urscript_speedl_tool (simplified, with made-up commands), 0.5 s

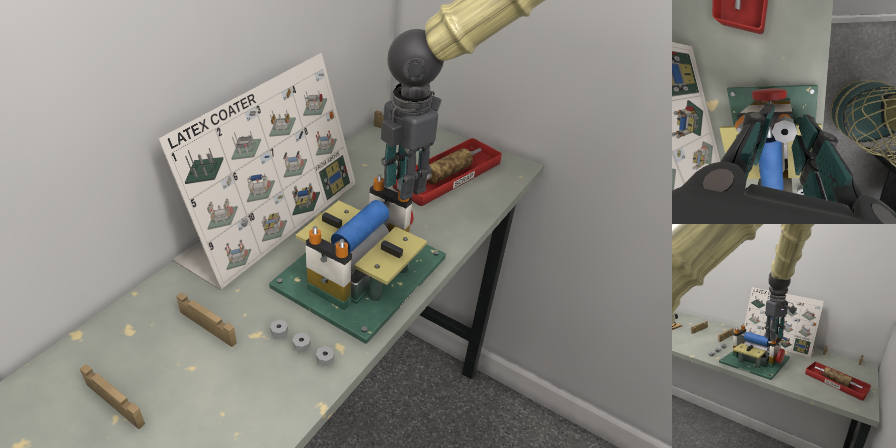R 123 619 879, 0 100 0, 56 0 -83, 35. Base. Camera 792, 0 63 77, 100 0 0

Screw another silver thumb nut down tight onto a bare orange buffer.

speedl(in_tool([-0.012, 0.003, -0.057, 0.00, 0.00, -0.16]), a=5)
rq_move(176)
set_base([0.000, 0.000, 0.000])
